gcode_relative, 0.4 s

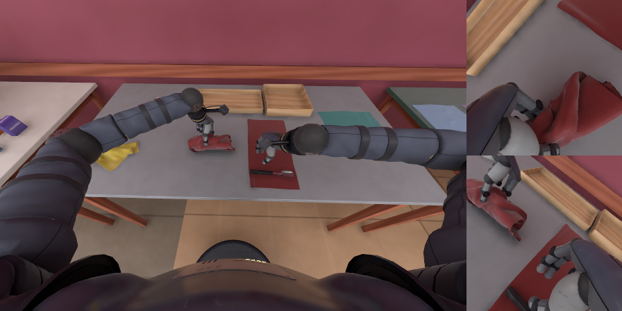R 453 -108 122, -4 17 -98, 97 23 0, 34, tips 15 22 125, 23 72 126, 6 71 125, -9 40 66, -22 39 59. L 572 110 69, -36 6 -93, -92 15 36, 18, tips 14 -20 125, 25 -53 126, 6 -54 127, -11 -43 56, -22 -42 51. Base. Head 0 54. Camera 123 0 584, 58 0 -81, 0 -100 0

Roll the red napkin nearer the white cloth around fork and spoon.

T1 G91 G1 X0.0 Y0.0 Z0.0 A0.0 B0.0 C0.0 S33.8
T2 G91 G1 X-25.4 Y1.8 Z-15.5 A1.9 B11.2 C0.3 S3.5
